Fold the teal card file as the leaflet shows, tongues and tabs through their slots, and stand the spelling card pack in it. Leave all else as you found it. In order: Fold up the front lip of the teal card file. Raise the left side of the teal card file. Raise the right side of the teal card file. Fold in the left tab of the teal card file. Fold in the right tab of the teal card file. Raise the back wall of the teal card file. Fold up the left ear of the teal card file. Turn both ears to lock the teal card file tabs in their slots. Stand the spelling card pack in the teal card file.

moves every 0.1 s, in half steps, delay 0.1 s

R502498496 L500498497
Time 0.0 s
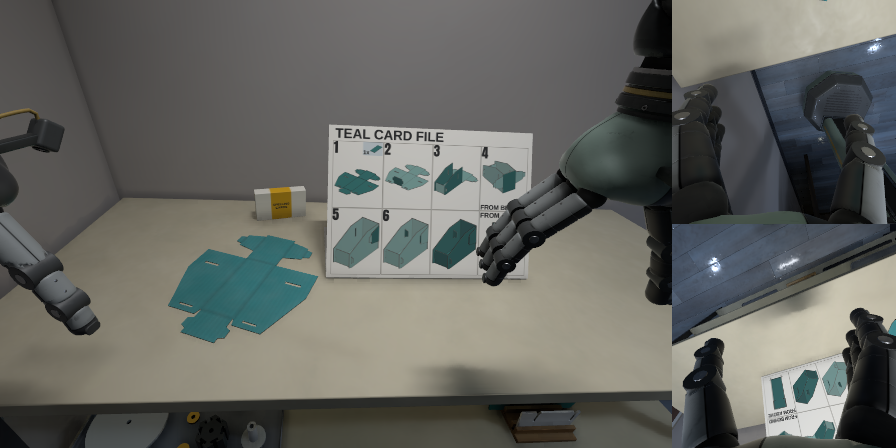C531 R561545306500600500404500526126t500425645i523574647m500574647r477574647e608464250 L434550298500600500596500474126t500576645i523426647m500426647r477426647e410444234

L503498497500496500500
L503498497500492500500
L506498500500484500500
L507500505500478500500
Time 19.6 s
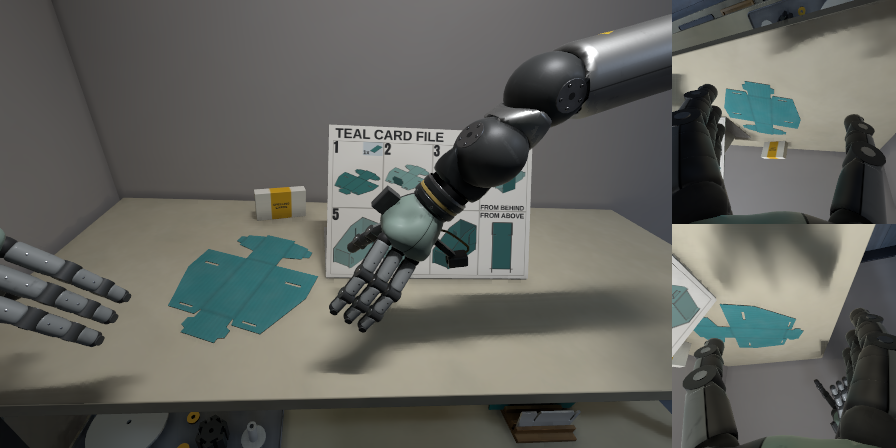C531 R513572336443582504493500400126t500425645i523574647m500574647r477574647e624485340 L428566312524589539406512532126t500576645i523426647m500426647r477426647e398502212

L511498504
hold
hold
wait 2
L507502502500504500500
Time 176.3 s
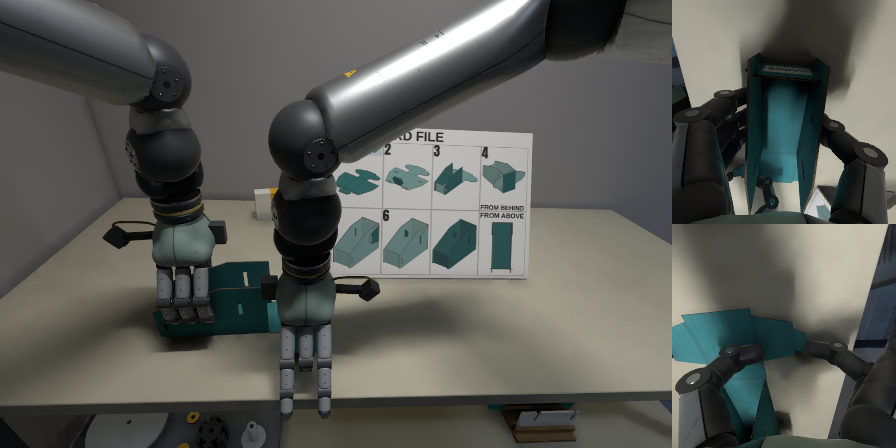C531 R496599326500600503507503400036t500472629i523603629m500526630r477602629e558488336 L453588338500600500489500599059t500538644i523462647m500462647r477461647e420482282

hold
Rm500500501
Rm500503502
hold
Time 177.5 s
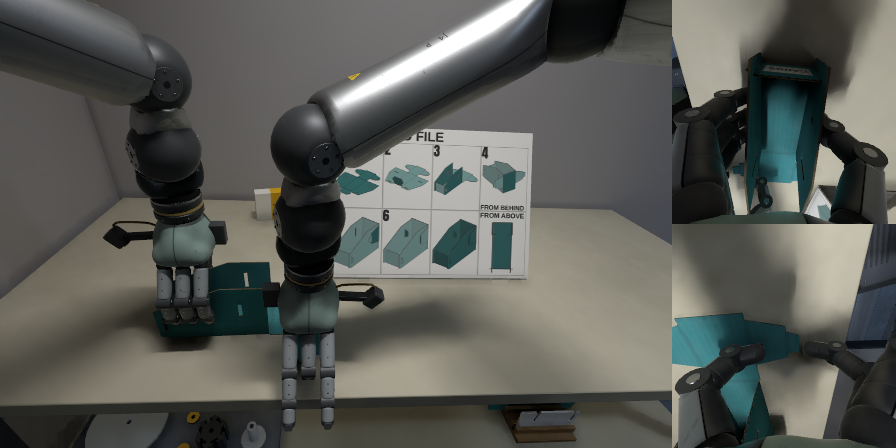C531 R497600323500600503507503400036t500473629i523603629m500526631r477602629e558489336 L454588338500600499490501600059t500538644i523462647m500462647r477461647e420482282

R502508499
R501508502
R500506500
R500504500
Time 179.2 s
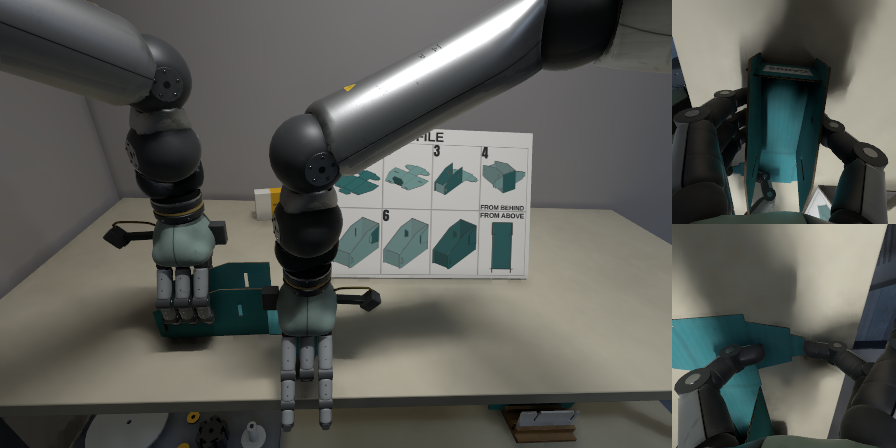C531 R496602324500600503507503400036t500473628i523603629m500526630r477602629e557491336 L454588338500600500490501600059t500538644i523462647m500462647r477461647e420482282

R501502504
hold
R503502503
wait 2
R503500503
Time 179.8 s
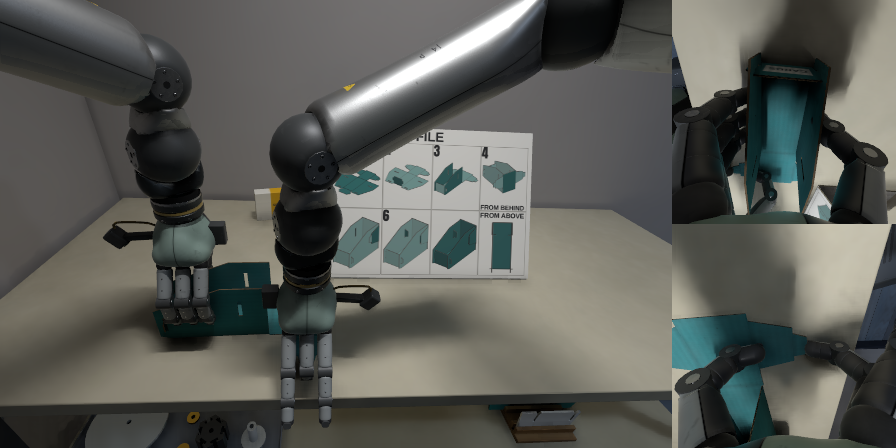C531 R496602325500600503507503400038t500473629i523603629m500528630r477602629e558491336 L454588338500600500490500600059t500538644i523462647m500462647r477461647e420482282

R503498503m500497500
R503496503t500499501m500497500
R501494502
R503492500t500501500m500496500 L502506496
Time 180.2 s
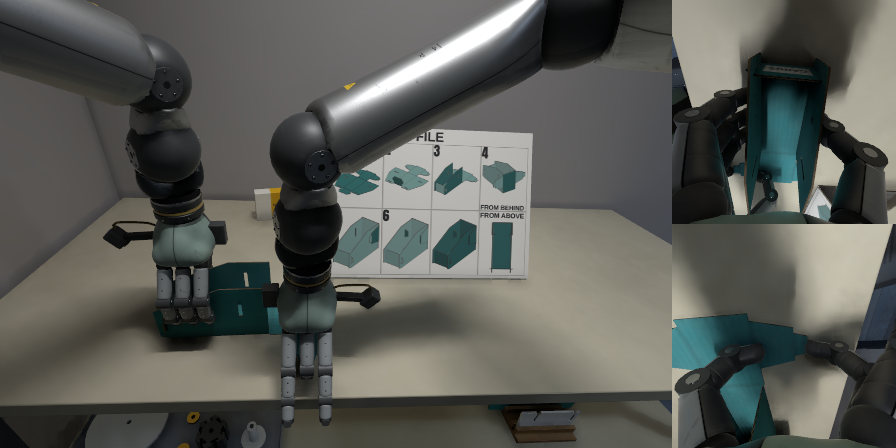C531 R496601325500600503507503400039t500472629i523603629m500528631r477602629e558490336 L454588338500600499490501599059t500538644i523462647m500462647r477461647e420482282

hold
R501496502
R501496502
R501496502m500496499
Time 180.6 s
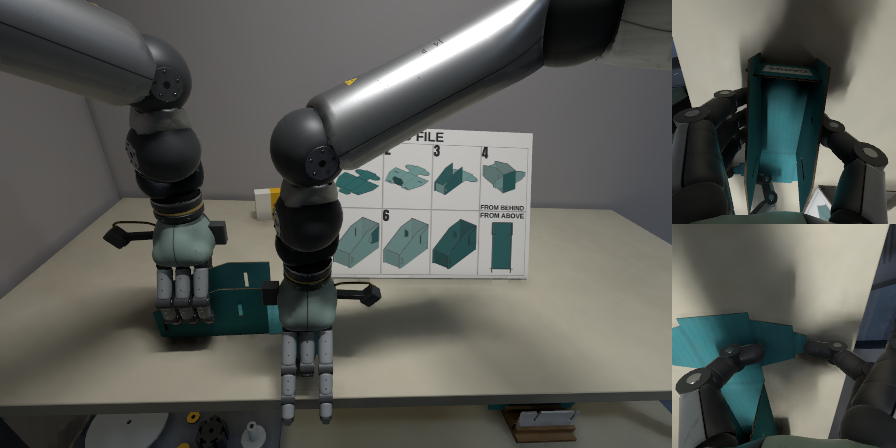C531 R496600325500600503507503400037t500472629i523603629m500527632r477602629e558490336 L454588338500600500490500599059t500538644i523462647m500462647r477461647e420482282

Rm500496498
hold
hold
hold
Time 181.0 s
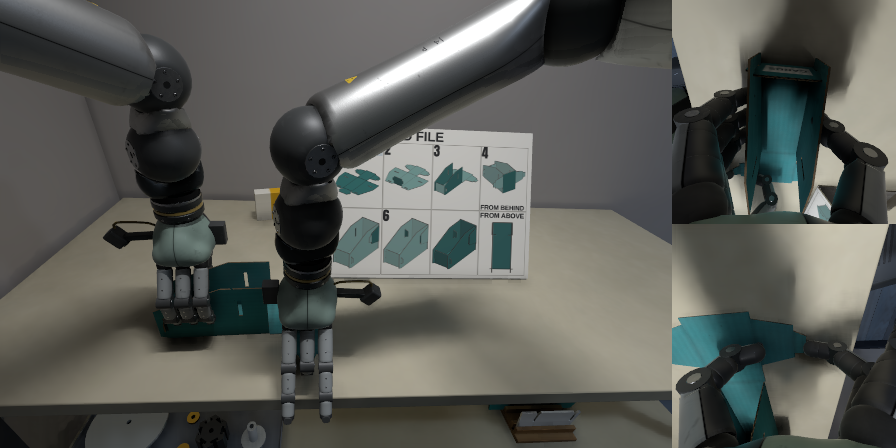C531 R496600326500600503507503400036t500473629i523603629m500526631r477602629e558490336 L454588338500600500490500599059t500538644i523462647m500462647r477461647e420482282

hold
R501498502m500497498
R501496502
R501494504
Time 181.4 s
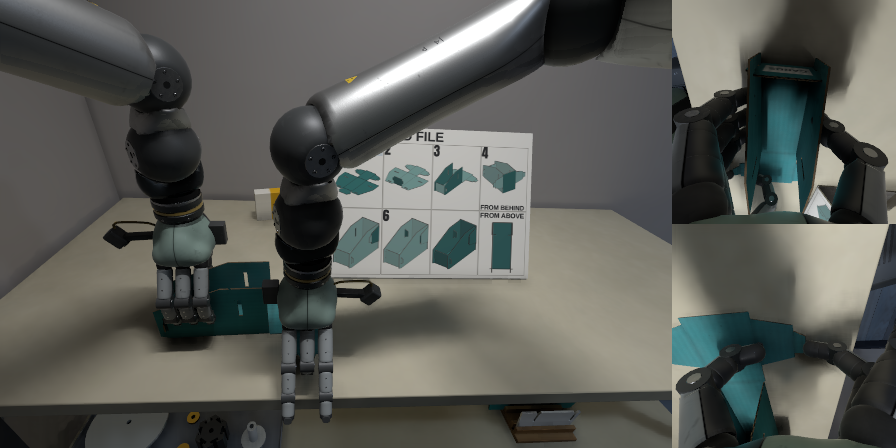C531 R496600326500600503507503400036t500473629i523603629m500526631r477602629e558489336 L454588338500600500490500599059t500538644i523462647m500462647r477461647e420482282

R501494504
R501496504
R501496504
R501496504
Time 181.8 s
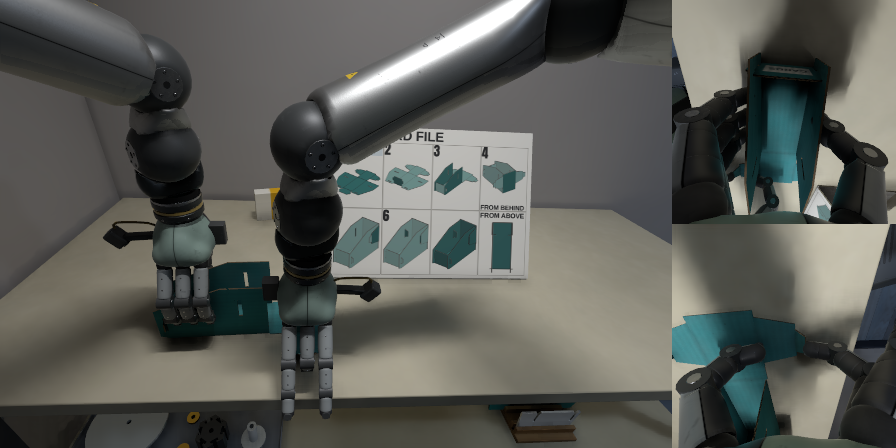C531 R496599326500600503507503400036t500473629i523603629m500526630r477602629e558489336 L454588338500600500490500599059t500538644i523462647m500462647r477461647e420482282

R501496504
Rm500497500
Rm500498500
hold
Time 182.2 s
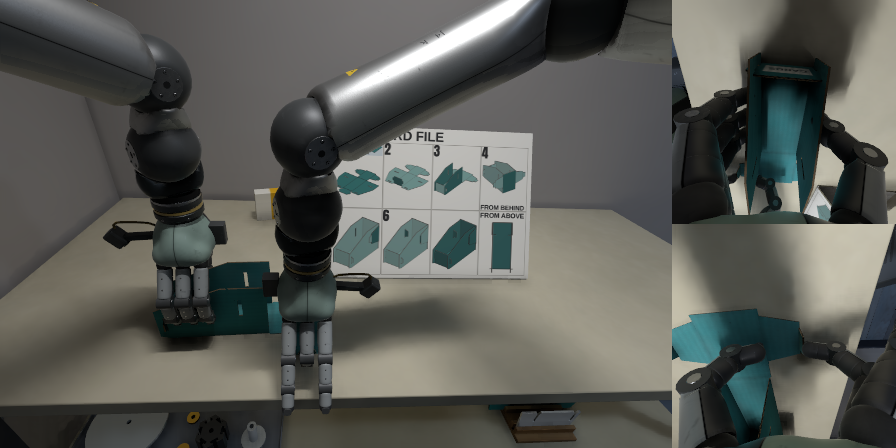C531 R496599327500600503507503400034t500473629i523603629m500525630r477602629e558489336 L454588338500600500490501599059t500538644i523462647m500462647r477461647e420482282

Rm500499500
Rm500500501
hold
hold
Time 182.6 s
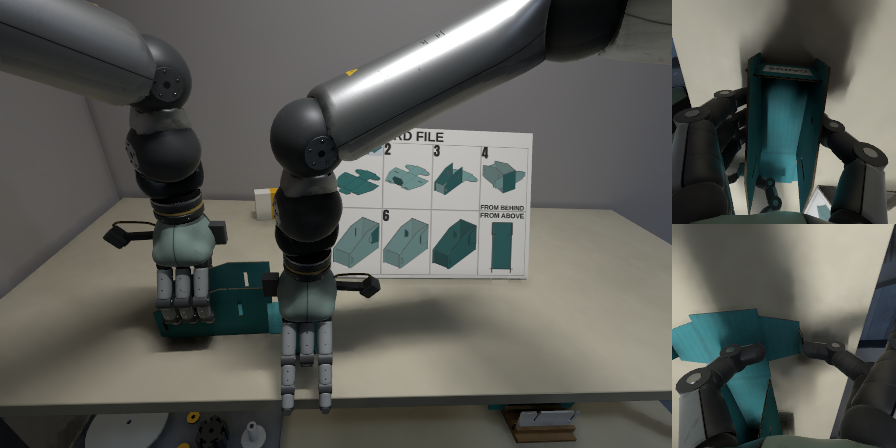C531 R496599327500600503507503400034t500473629i523603629m500525630r477602629e558489336 L454588338500600500490500599059t500538644i523462647m500462647r477461647e420482282

hold
Rm500501500
hold
hold
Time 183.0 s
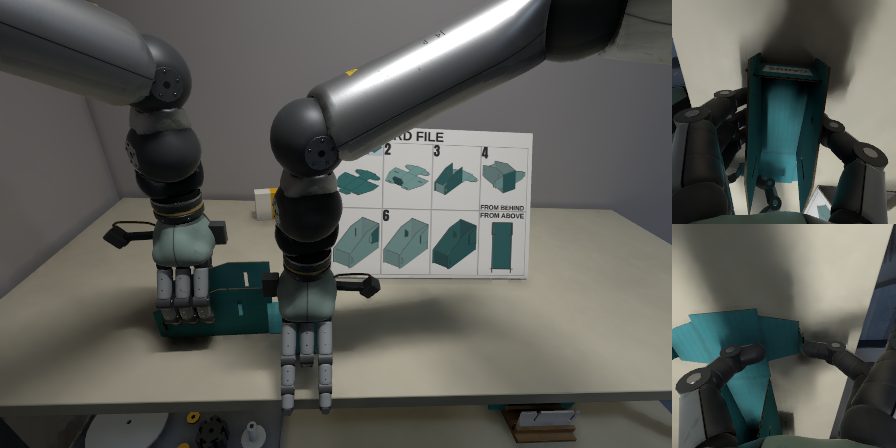C531 R496599327500600503507503400035t500473629i523603629m500526631r477602629e558489336 L454588338500600500490500599059t500538644i523462647m500462647r477461647e420482282

R501500502
R501500504
R502500506
R501502507
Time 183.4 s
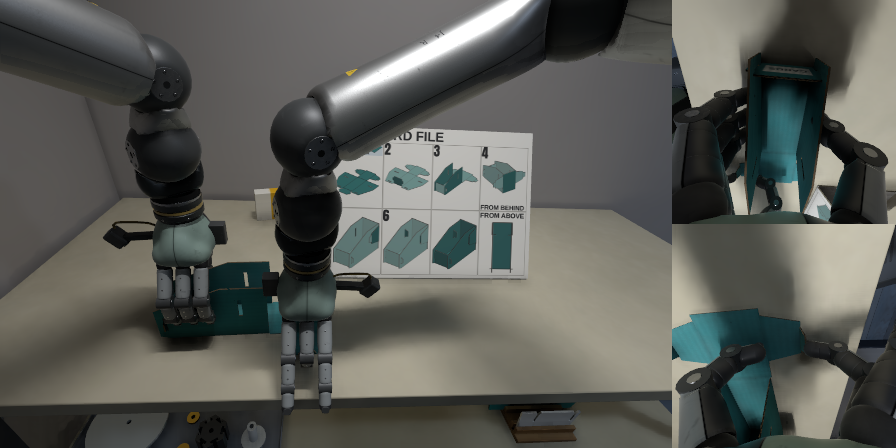C531 R496599328500600503507503400036t500473629i523603629m500527630r477602629e558489336 L454588338500600500490500599059t500538644i523462647m500462647r477461647e420482282

R500502506m500499500
R500504506
R502504506m500499501
R503502503
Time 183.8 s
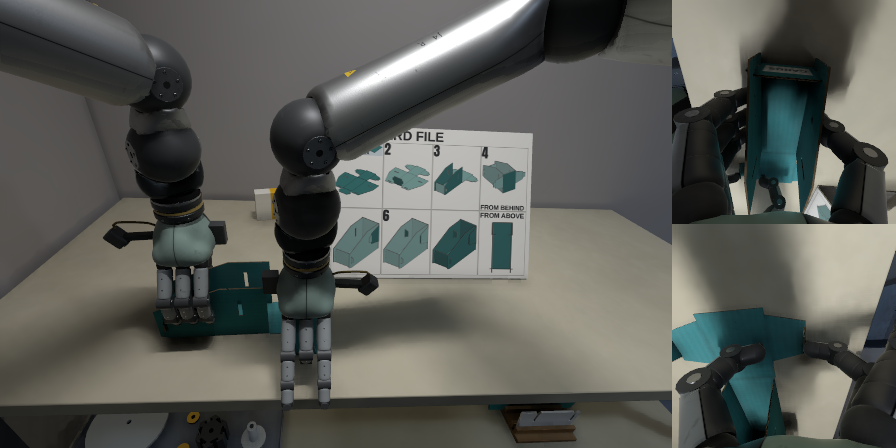C531 R495599329500600503507503400036t500473629i523603629m500526630r477602629e558489336 L454588338500600500490500599059t500538644i523462647m500462647r477461647e420482282

R503502503
R501504504
R503506503
R503504503
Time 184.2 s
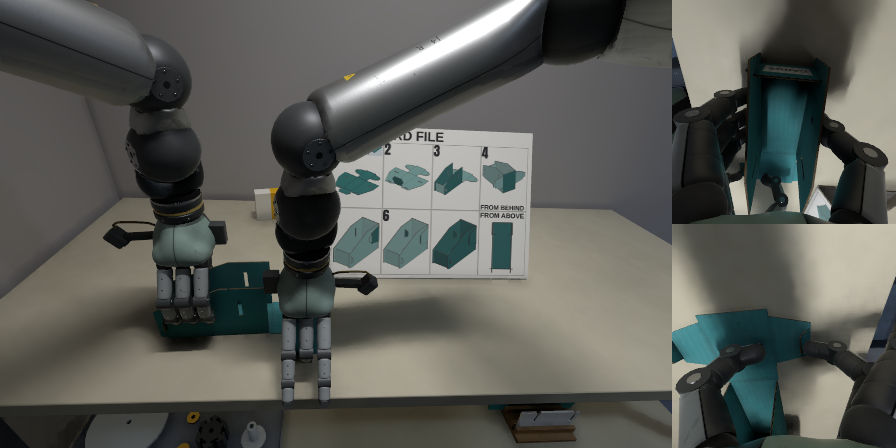C531 R496600330500600503507503400035t500473629i523603629m500526631r477602629e558490336 L454588338500600500490500599059t500538644i523462647m500462647r477461647e420482282

R501502502
R503502500
hold
hold
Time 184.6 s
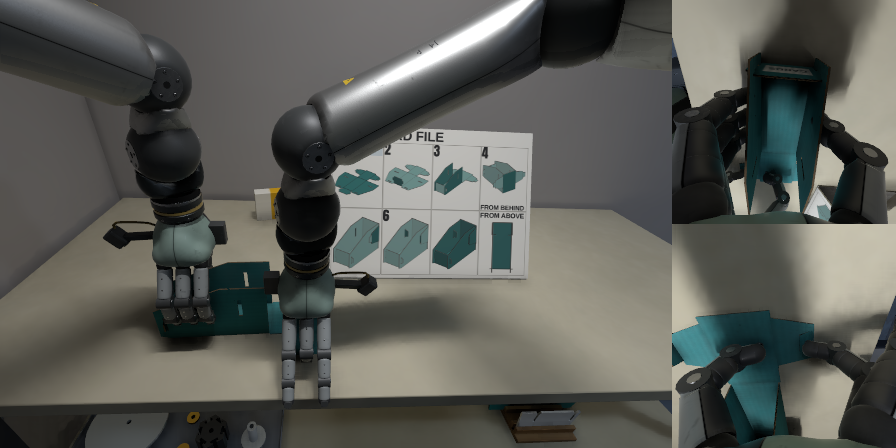C531 R496601330500600503507503400035t500473629i523603629m500525630r477602629e558490336 L454588338500600500490500599059t500538644i523462647m500462647r477461647e420482282

R502502499
hold
Rm500501500
hold
hold
R503502497m500501501
hold
hold
Rm500502502
hold
hold
R502504499m500503503
hold
hold
Rm500504503
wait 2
R503500497m500504504
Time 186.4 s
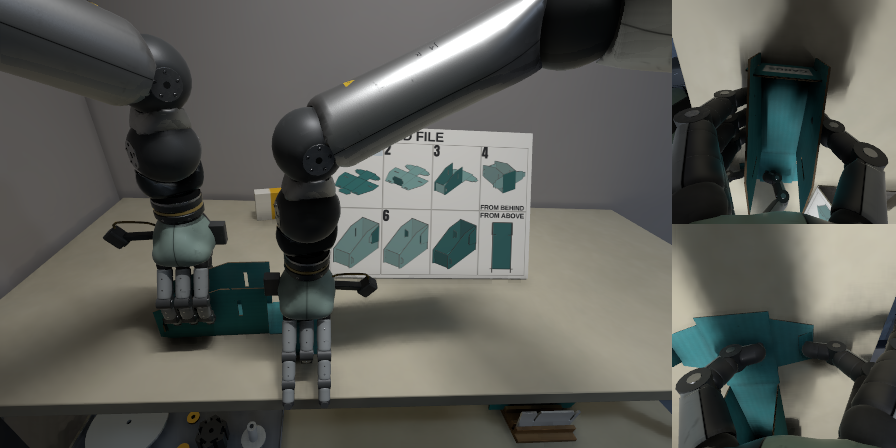C531 R496601330500600503507503400035t500473629i523603629m500525630r477602629e558490336 L454588338500600500490500599059t500538644i523462647m500462647r477461647e420482282

R503496497m500505504
R503490497503498500500
R503482497503494500500
R503474497500486500500 L502506496
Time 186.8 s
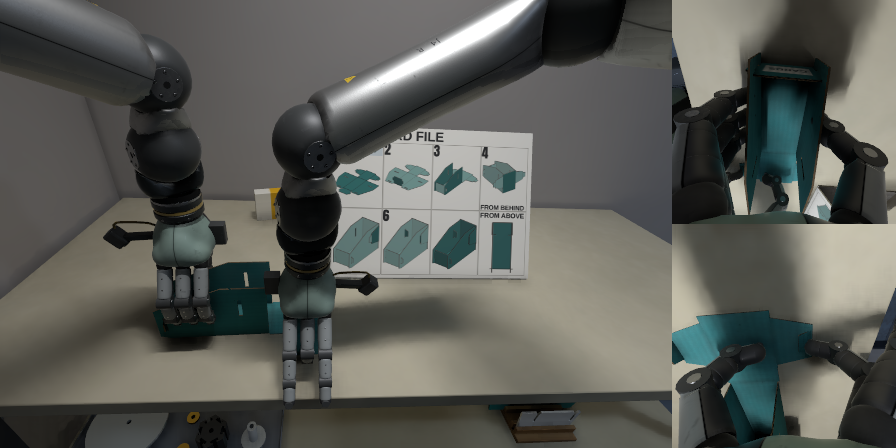C531 R496600330500600504508504400038t500473629i523603629m500529633r477602629e558490336 L454588338500600499490501599059t500538644i523462647m500462647r477461647e420482282

R502474499499480498500m500498498
R501480502500474500500m500497497
R503488503500470500500
R506494508500466500500
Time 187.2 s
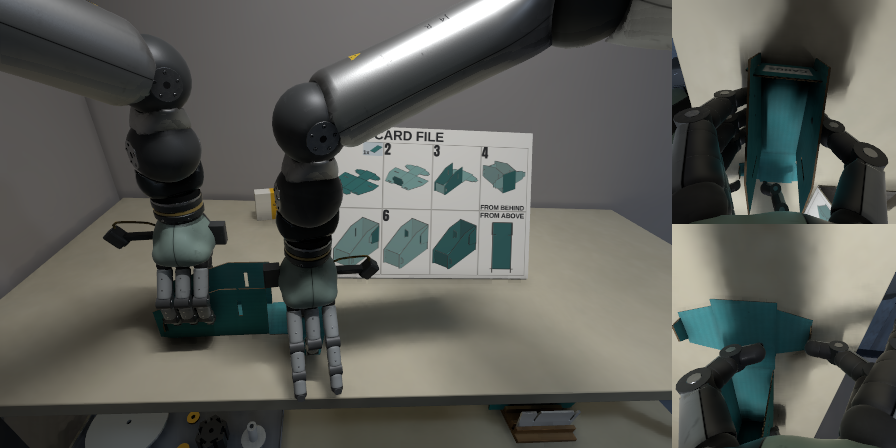C531 R496595331500600504527504404037t500473629i523603629m500527631r477602629e559485336 L454588338500600500490501599059t500538644i523462647m500462647r477461647e420482282

R506498508500466500500m500499500e500484497
R506498510498466501500
R506498510498464501500
R506498510500464500500
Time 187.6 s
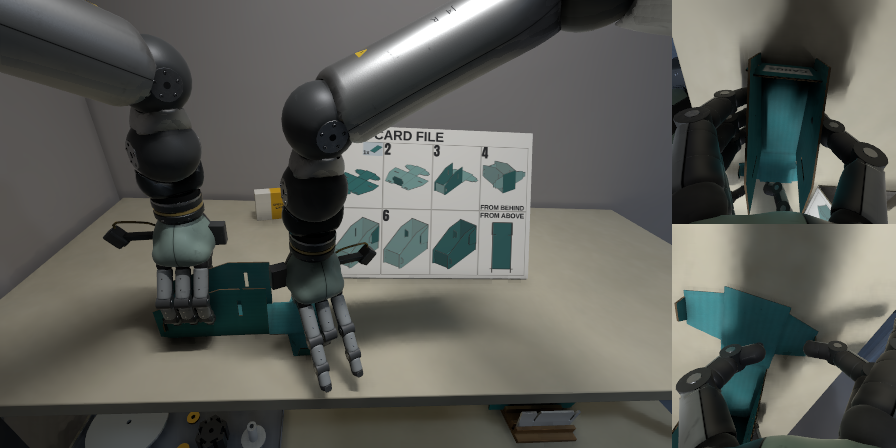C531 R497595333498600503552503415036t500473629i523603629m500526631r477602629e560481336 L454588338500600500490501600059t500538644i523462647m500462647r477461647e420482282

R506500508500466500500
R506498508500466500500
R508498509500464500500
R506498510500464500500
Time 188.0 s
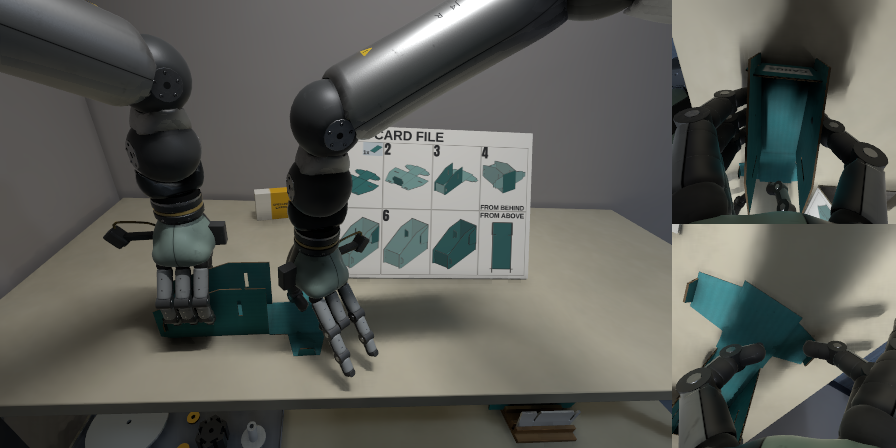C531 R498595335498600502573503431036t500473629i523603629m500526631r477602629e561479336 L454588338500600499490501600059t500538644i523462647m500462647r477461647e420482282

R506500510500466500500
R508500509500466500500
R508498509500466500500
R505496509498464501500
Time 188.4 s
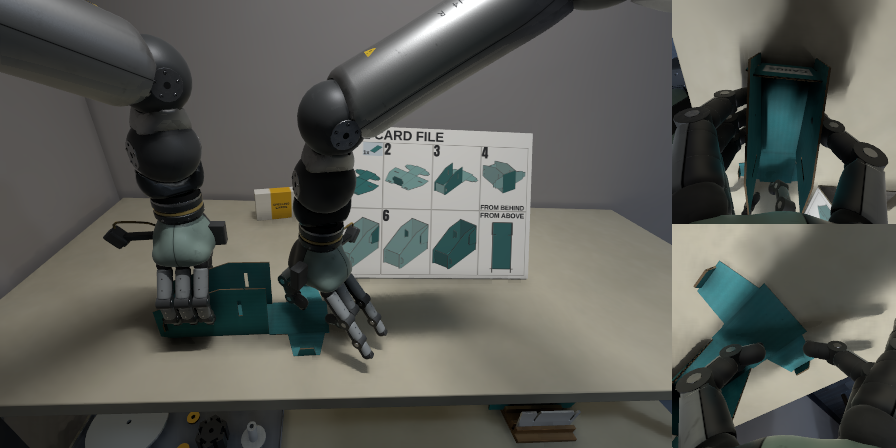C531 R499595337498600502588503453036t500473629i523603629m500526631r477602629e561477335 L454588338500600499490501600059t500538644i523462647m500462647r477461647e420482282

R506498508498464501500
R508500509500464500500
R506500510500466500500
R503502510500466500500e503508503
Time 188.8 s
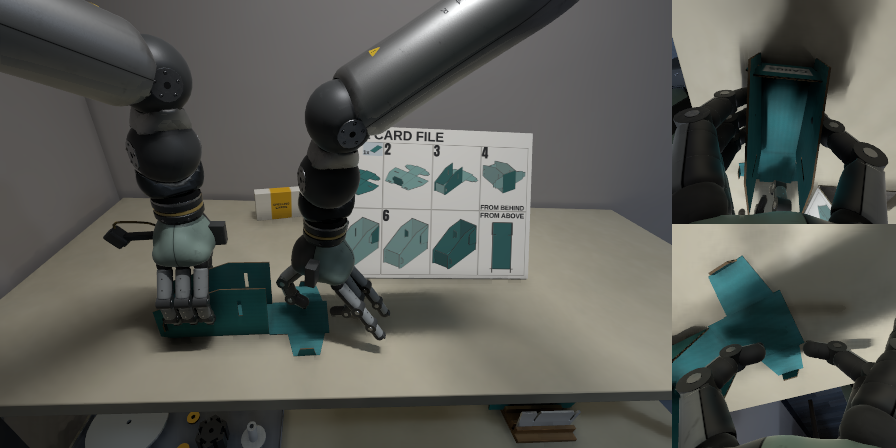C531 R500595339497600500598503478036t500473629i523603629m500526631r477602629e561475335 L454588338500600499490501600059t500538644i523462647m500462647r477461647e420482282

R503506510500464500500
R504510507501466502500e504516505
R501510507501468502500e505522506
R503514503500476500500
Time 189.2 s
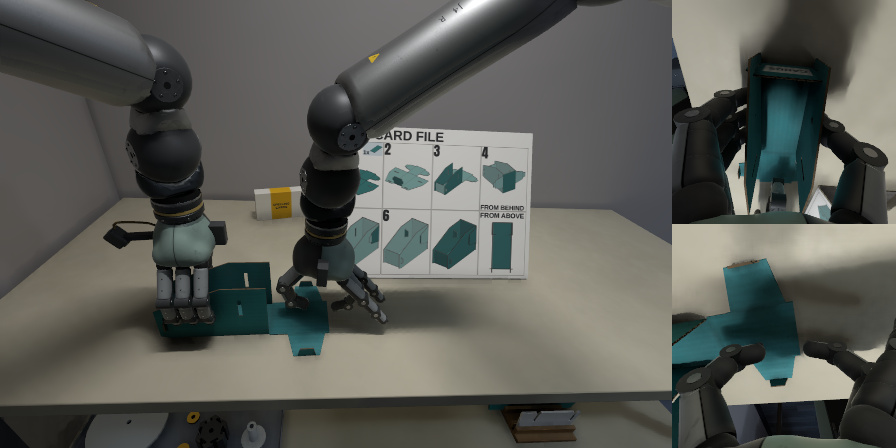C531 R500597341497600500600503504036t500473629i523603629m500526631r477602629e562478336 L454588338500600500490501600059t500538644i523462647m500462647r477461647e420483282

R501514502500488500500
R502512499 L502504496
R502508499
R502504499
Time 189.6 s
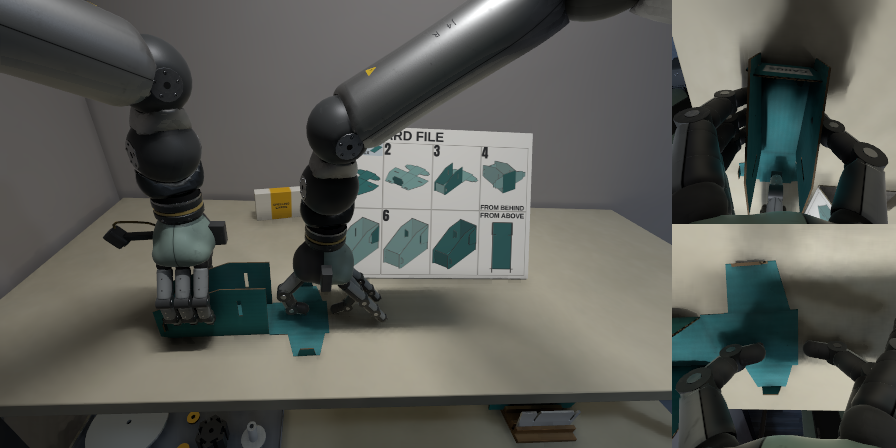C531 R500600342497600500599503510036t500473629i523603629m500526631r477602629e561480336 L454588338500600499490501600059t500538644i523462647m500462647r477461647e420483282

hold
hold
R502502499
R500504500
R500506500 L503506497
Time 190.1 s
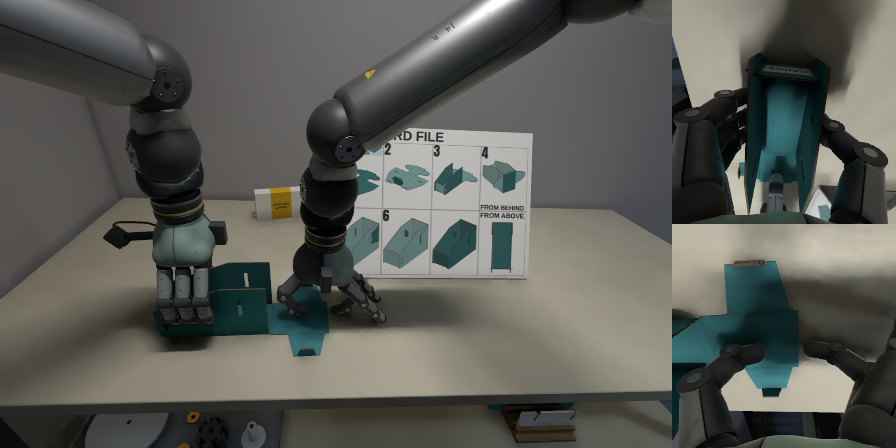C531 R500600342497600500599503510036t500473629i523603629m500526631r477602629e561481336 L454588338500600500490501600059t500538644i523462647m500462647r477461647e420483282

R502506499e504518505
R502504499
R502502499e508518506
R502502499
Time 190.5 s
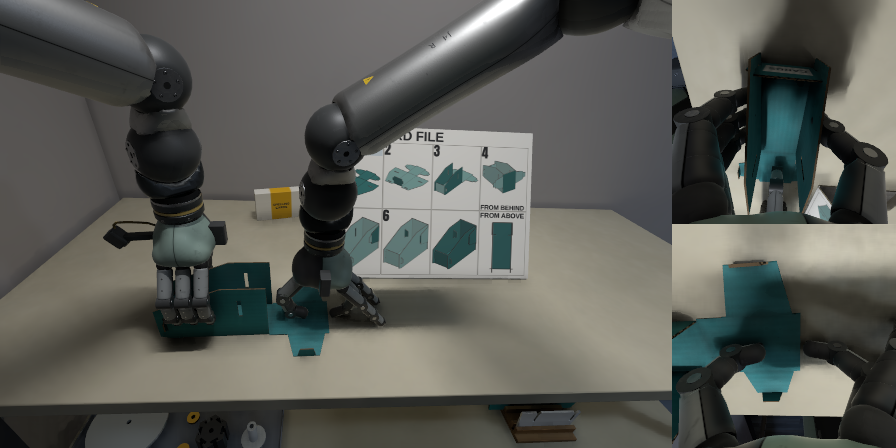C531 R500601342497600500599503510036t500473629i523603629m500526631r477602629e562484337 L454588338500600499490501600059t500538644i523462647m500462647r477461647e420482282

Rt500499500
Rt500499500r500500499
hold
Rt500499500
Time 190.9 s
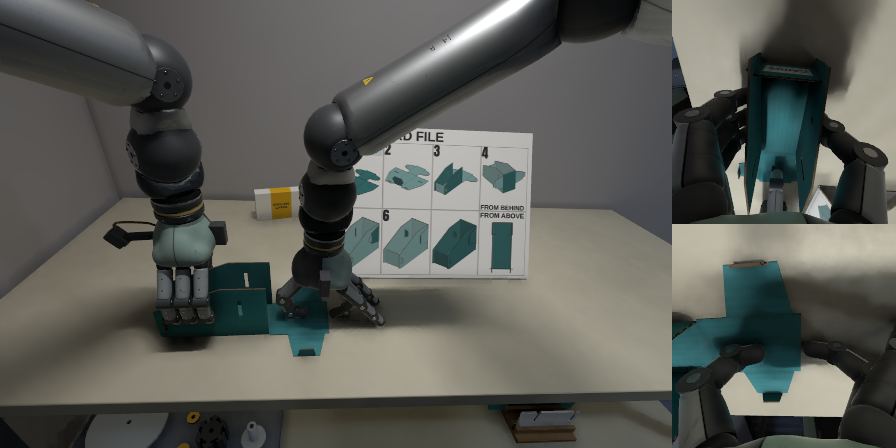C531 R500602342497600500599503510035t500473629i523603629m500526631r477602629e562484337 L454588338500600499490501600059t500538644i523462647m500462647r477461647e420482282

hold
Rr500499501
R500500497r500499502
R499500498
R497502497r500500501
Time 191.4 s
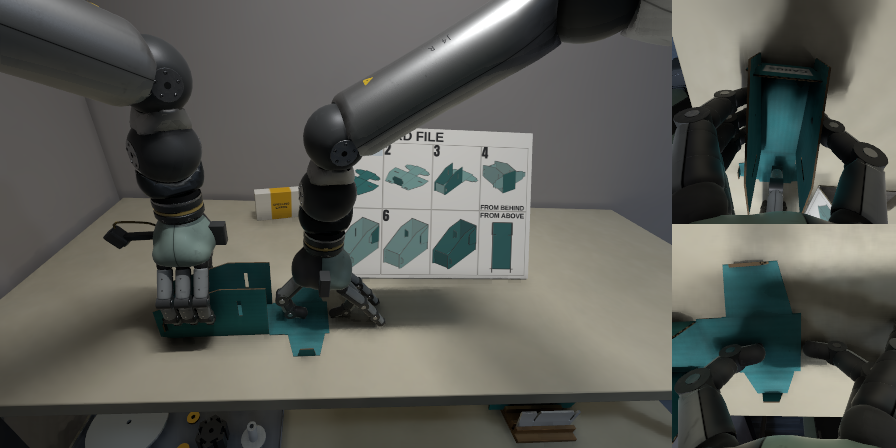C531 R499602342497600500599503510036t500473629i523603629m500526630r477603629e562484337 L454588338500600499490501600059t500538644i523462647m500462647r477461647e420482282

R499502498t500499501m500501500r500500499
R497500497r500501499
R496500498r500502498
R496502498
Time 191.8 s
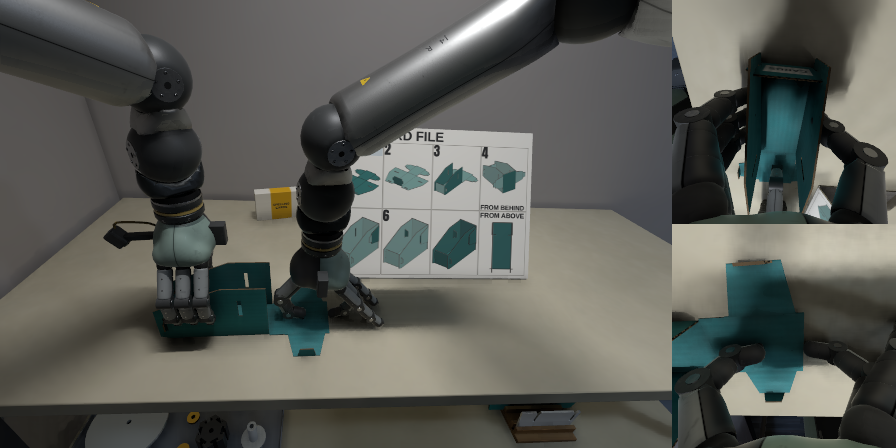C531 R499602341497600500600503510036t500473629i523603629m500526630r477602629e561485337 L454588338500600499490501600059t500538644i523462647m500462647r477461647e420482282

Rr500501499
Rt500498501m500499500
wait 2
R499502498
R497502500r500500499
hold
R497504500m500498501r500502498
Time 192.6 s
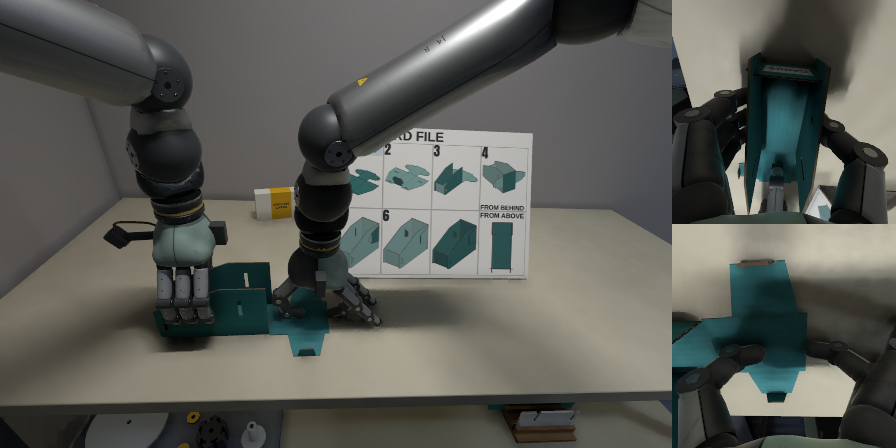C531 R498602342497600500600503509037t500473628i523603629m500527630r477602630e561485337 L454588338500600499490501600059t500538644i523462647m500462647r477461647e420482282

Rt500498502r500502498
Rr500502497
Rr500502497
Rm500497500r500502497
Rr500502496
R499500498r500503496
R499496498m500496500r500504495
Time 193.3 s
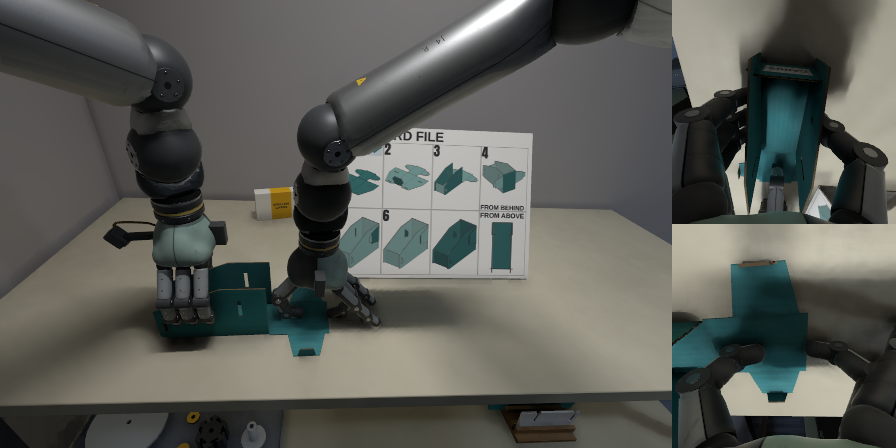C531 R498602342497600500600503509037t500472629i523603629m500527631r477601630e560485336 L454588338500600499490501600059t500538644i523462647m500462647r477461647e420482282

R499492498r500505494
R499486498
R499484498t500500499r500504497
R496484498t500501499r500503498
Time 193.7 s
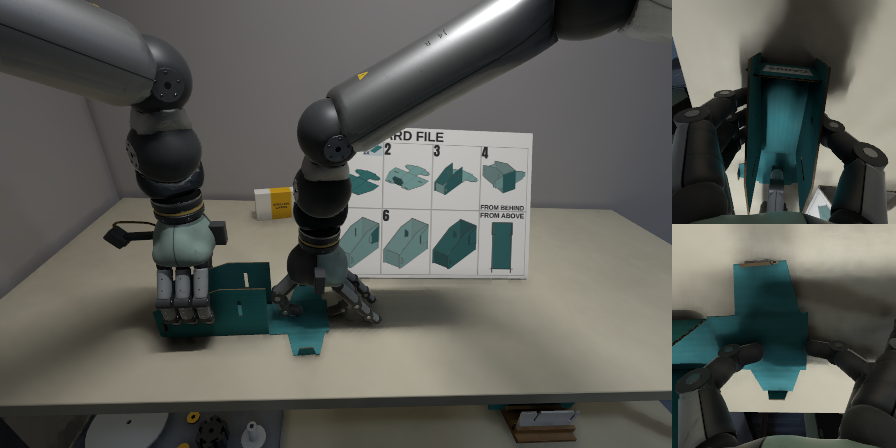C531 R498600342497600500600503509039t500471630i523603629m500528632r477602629e561484337 L454588338500600499490501600059t500538644i523462647m500462647r477461647e420482282

R496484498m500495498r500500499
R496484498r500498501 L502504499
R496486498m500494497r500499500
R496486498m500494497r500502498 L503506497
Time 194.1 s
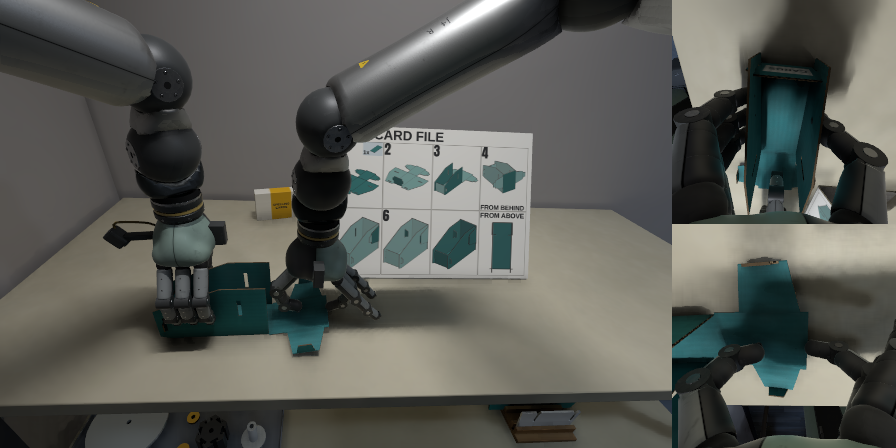C531 R497597342497600500600503509038t500472629i523603629m500528632r477599632e561482336 L453588338500600499490501600059t500538644i523462647m500462647r477461647e420482282

R496484498m500494497r500502498
R494484500m500494497
R494488500m500494498
R496490498m500494498
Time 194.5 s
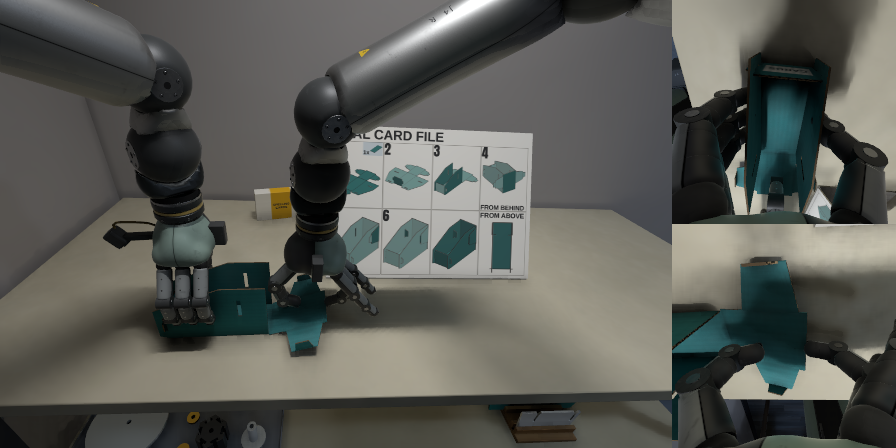C531 R497594342497600500600503510038t500472629i523603629m500527630r477598633e561480336 L453588338500600499490501600059t500538644i523462647m500462647r477461647e420482282

Rr500502498
hold
Rm500493498
Rr500503498
hold
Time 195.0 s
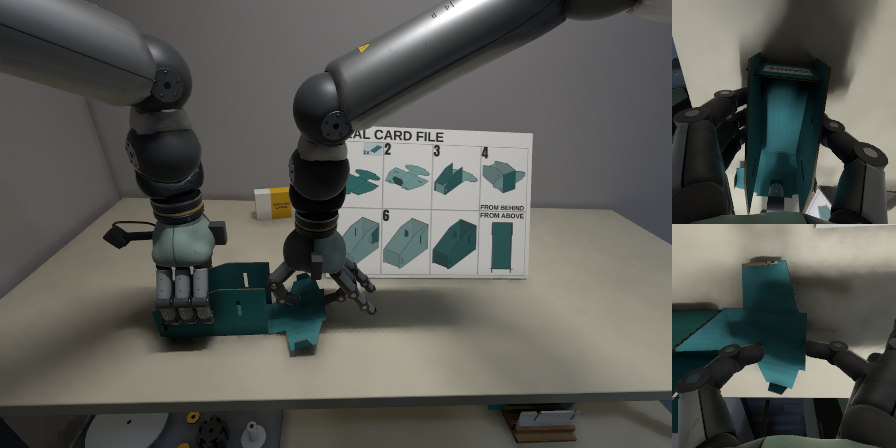C531 R497594342497600500600503510037t500472629i523603629m500526630r477597634e561480336 L453588338500600499490501600059t500538644i523462647m500462647r477461647e420482282

R497494500r500504497
R496490498r500505496
R493488498
R490486498
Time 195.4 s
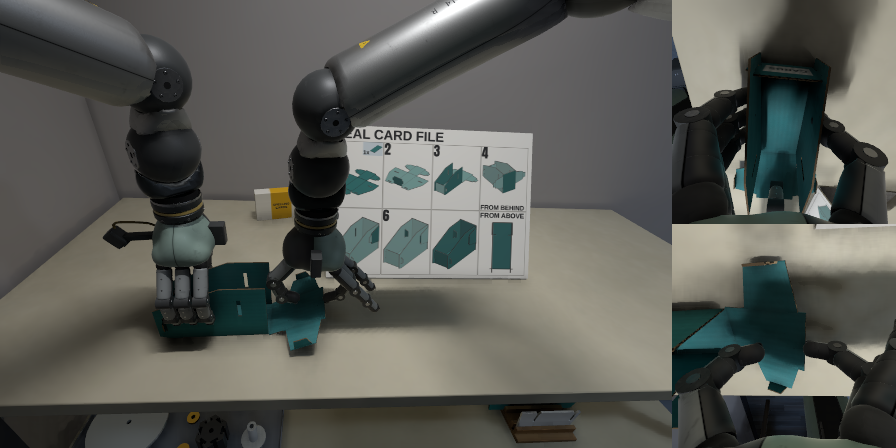C531 R497593342497600500600503509036t500472629i523603629m500526630r477601631e561479336 L453588338500600499490501600059t500538644i523462647m500462647r477461647e420482282

R490482498
R487482497
R487484497
R487484497
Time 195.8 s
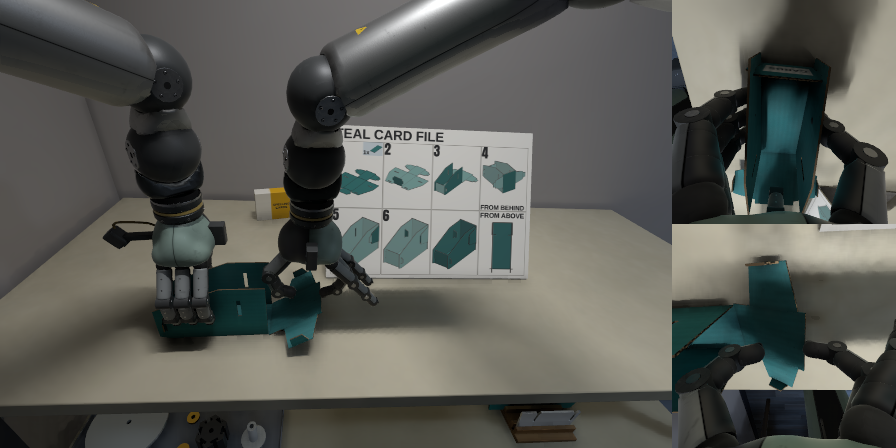C531 R495589341497600500600503509036t500472629i523603629m500526630r477603629e560477335 L453588338500600499490501600059t500538644i523462647m500462647r477461647e420482282

R489484496
R490486498m500495499
R490488498
R493492498
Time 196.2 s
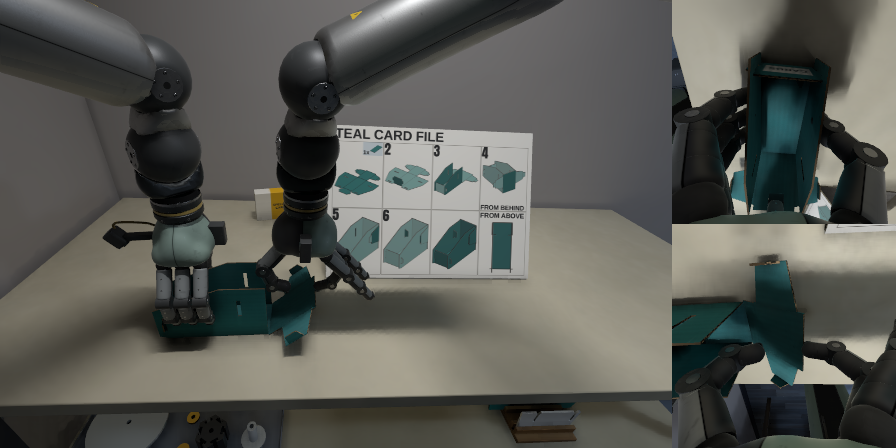C531 R493586341497600500600503510035t500472629i523603629m500525630r477603629e559476334 L453588338500600499490501600059t500538644i523462647m500462647r477461647e420482282

R496496498m500496500
R499498498m500497500
hold
Rm500497500
R499498498
R496496498m500498500
R495494497m500498500
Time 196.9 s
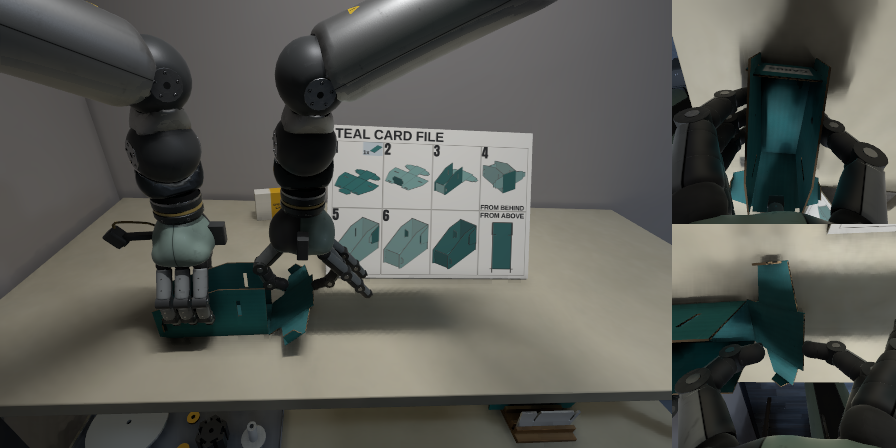C531 R492585341497600500600503510035t500472629i523603629m500525630r477603629e559475334 L453588338500600499490501600059t500538644i523462647m500462647r477461647e420482282

R490490498
R487488497
R487488497m500498500
R487488497 L503504497
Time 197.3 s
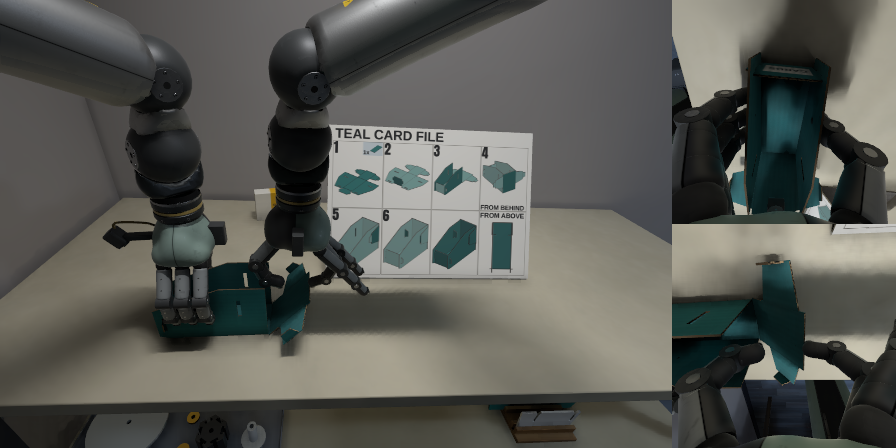C531 R490584341497600500600503510036t500472629i523603629m500525630r477603629e558475333 L453588338500600499490501600059t500538644i523462647m500462647r477461647e420482282

R485490497
R487490497 L503506497
R490492498m500499500
R493494498
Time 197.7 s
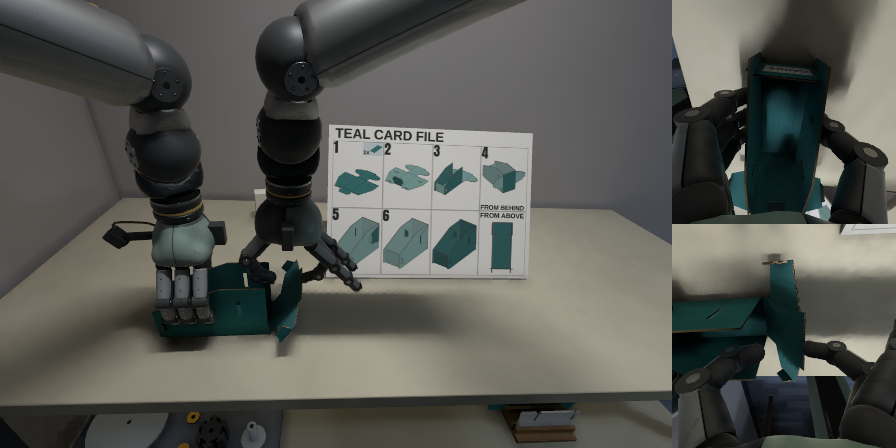C531 R487581341497600500600503510035t500472629i523603629m500525630r477603629e556474332 L453588338500600499490501600059t500538644i523462647m500462647r477461647e420482282

hold
hold
hold
R507502499
R511504501500500503500m500500501
